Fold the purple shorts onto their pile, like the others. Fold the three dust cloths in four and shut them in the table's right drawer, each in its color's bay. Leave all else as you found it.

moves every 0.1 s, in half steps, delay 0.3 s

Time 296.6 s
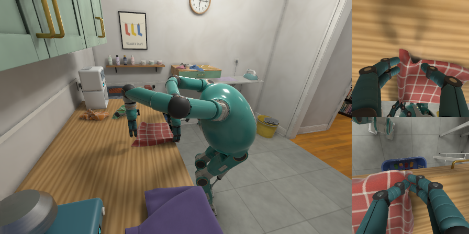C527 R503635445505598480525480405000t500491646i512502647m488503648e497570531 L443620439500600500474500597044t500531645i512470646m488470646e503563396

L506528479e513510484
L507534483500500500500e510508488
L505534487e505506493
L504534491e503512493
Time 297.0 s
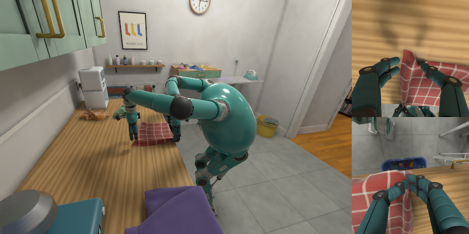C527 R503635445505598480525480405000t500491646i512502647m488503648e497571531 L444624436499600500475500597044t500531645i512470646m488470646e506563393

L501530494e501510496
L501522496
L500512500
hold
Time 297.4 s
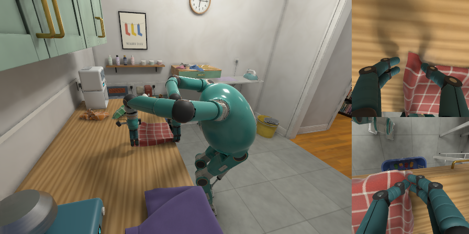C527 R503635445505598480525480405000t500491646i512502647m488503648e497570531 L445632433499600500475500597044t500531645i512470646m488470646e507566391

hold
hold
L500502498
L500504498
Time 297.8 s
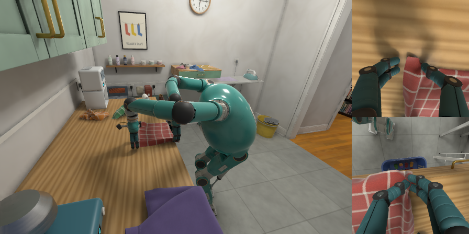C527 R503635445505598480525480405000t500491646i512502647m488503648e497571531 L445635432499600500475500597044t500531645i512470646m488470646e507566391

L498506500
L498506500
L500506500
L500506500
L500506500
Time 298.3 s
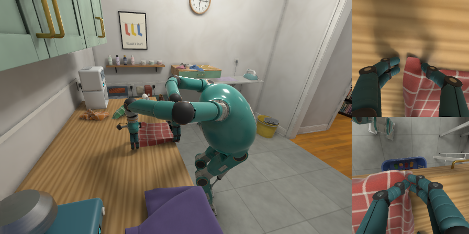C527 R503635445505598480525480405000t500491646i512502647m488503648e497571531 L445635432499600500475500597044t500531645i512470646m488470646e507567391

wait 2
Lt500495500i500505500m500504500
hold
Lm500504500
Lt500496500i500504500m500504500
Lt500496500i500504500m500504500
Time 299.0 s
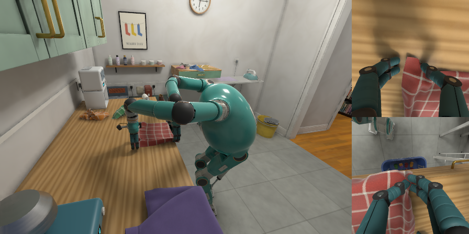C527 R503635445505598480525480405000t500491646i512502647m488503648e497571531 L445636432499600500475500597041t500529645i512472646m488471646e507567391

Lt500496500i500504500m500504500
Lt500496500i500504500m500504500
Lt500496500i500504500m500504500
Lt500496500i500504500m500504500
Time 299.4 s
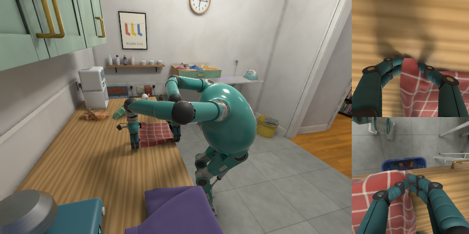C527 R503635445505598480525480405000t500491646i512502647m488503648e497571531 L445636432499600500475500597032t500524645i512477646m488474646e507567391

Lt500496500i500504500m500504500
Lt500496500i500504500m500504500
L500508498t500496500i500504500m500504500
Lt500496500i500504500m500504500
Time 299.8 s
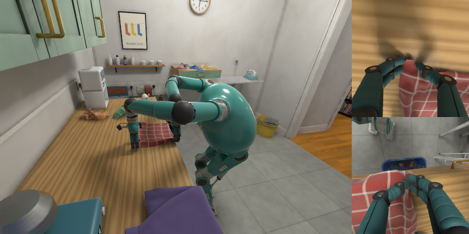C527 R503635445505598480525480405000t500491646i512502647m488503648e497571531 L445636432499600500475500597024t500520645i512481646m488478646e507567391

L500506498t500496500i500504500m500504500
Lt500496500i500504500m500504500
Lt500496500i500504500m500504500
Lt500496500i500504500m500504500
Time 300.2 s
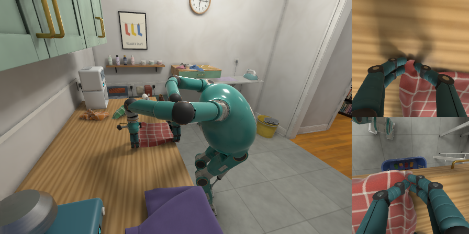C527 R503635445505598480525480405000t500491646i512502647m488503648e497571531 L445636432499600500475500597016t500517645i512485646m488482646e507567391

Lt500496500i500505500m500504500
Lt500496500i500505500m500504500
Lt500496500i500505500m500504500
Lt500496500i500505500m500504500
